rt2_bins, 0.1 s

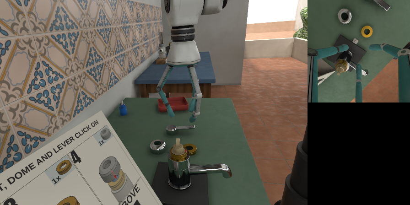R 450 -57 172, 0 1 -100, -96 29 0, 59, tips 0 -36 200, 31 18 199, -31 18 199. Base. Camera 596 433 426, -11 -92 -39, -98 15 -8

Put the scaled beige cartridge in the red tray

0 136 144 128 130 128 125 168 128 128 128 128 128 128 128 128 128 128 128 128
